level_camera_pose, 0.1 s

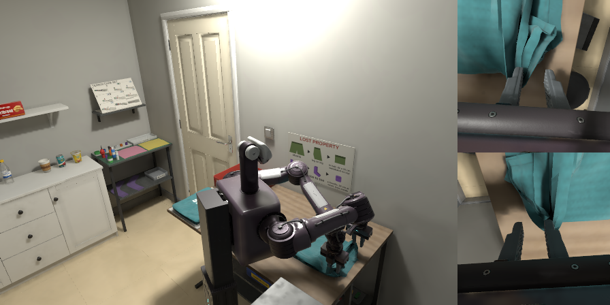R 577 1034 1202, 10 98 15, -69 -4 72, 27. L 407 1034 1045, 10 98 15, 69 4 -72, 28. Base. Camera 1100, -3 39 92, 100 7 0
R644759551510598515431496572027 L602759511510598515569504428028 B500500500

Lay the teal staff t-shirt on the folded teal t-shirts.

R645754550512598513431499572027 L602754511512598513569501428028
